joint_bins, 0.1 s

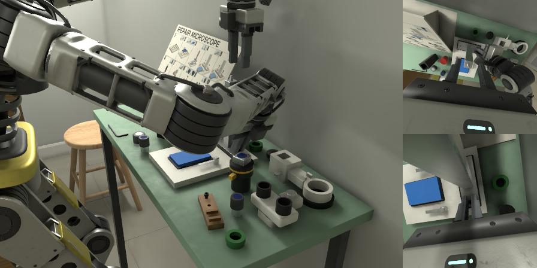R joints 62 39 -74 81 92 -70 -62, 488 -135 43, -5 44 -90, 99 10 0, 8. L joints 103 -13 -96 44 -75 93 -119, 505 -91 251, 0 0 -100, 8 -100 0, 40. Torso joints 404. Base. Camera 78 -847 484, 36 82 -44, 92 -40 -1

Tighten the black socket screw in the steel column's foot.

126 131 128 134 123 134 145 0 128 128 128 128 128 128 128 92 128 128 128 128
